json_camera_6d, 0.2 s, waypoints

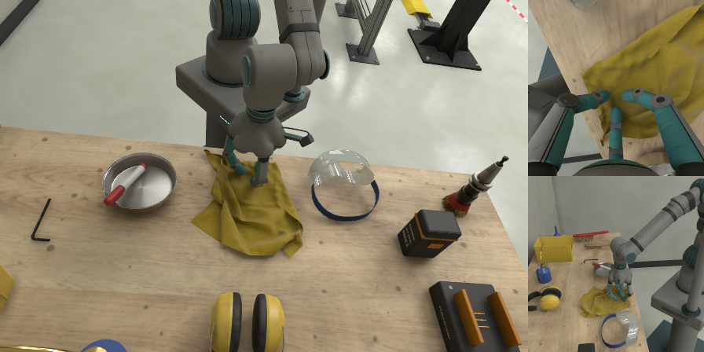R -29 -11 817, -12 62 78, -67 52 -52, 25, tips 0 -23 179, 20 11 178, -19 11 178. Camera 654, 15 -61 -78
{"arm": {"position": [-0.029, -0.011, 0.817], "rotation": [0.729, 0.587, -0.353, -0.674, 0.524, -0.521], "gripper": 0.025, "thumb": [0.000, -0.023, 0.179], "index": [0.020, 0.011, 0.178], "middle": [-0.019, 0.011, 0.178]}}

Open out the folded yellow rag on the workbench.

{"arm": {"position": [-0.030, -0.008, 0.820], "rotation": [0.722, 0.596, -0.352, -0.680, 0.515, -0.522], "gripper": 0.026, "thumb": [0.000, -0.023, 0.179], "index": [0.020, 0.012, 0.179], "middle": [-0.019, 0.011, 0.179]}}
